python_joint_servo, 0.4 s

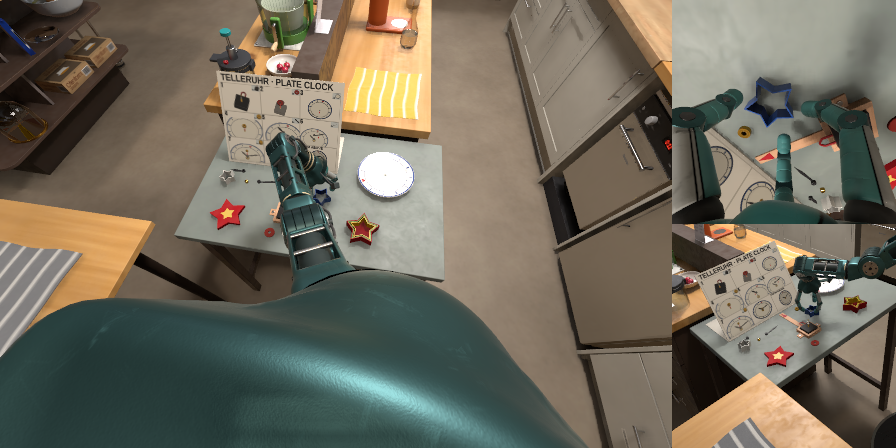R joints -40 44 45 -40 -88 -92, 532 283 47, 0 0 -100, -67 74 0, 67, tips 0 -61 153, 28 16 153, -27 16 153. Torso joints 751. Base. Camera 90 25 777, 44 18 -88, 38 -93 0
arm.servo_j([-0.691, 0.775, 0.783, -0.697, -1.528, -1.597])
arm.gripper.move(0.067)
arm.move_thumb(0.000, -0.061, 0.153)
arm.move_index(0.028, 0.016, 0.153)
arm.move_middle(-0.027, 0.016, 0.153)
torso.move(0.751)
base.move(0.000, 0.000, 0.000)

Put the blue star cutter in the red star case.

arm.gripper.move(0.058)
arm.move_index(0.022, 0.013, 0.153)
arm.move_middle(-0.022, 0.013, 0.153)
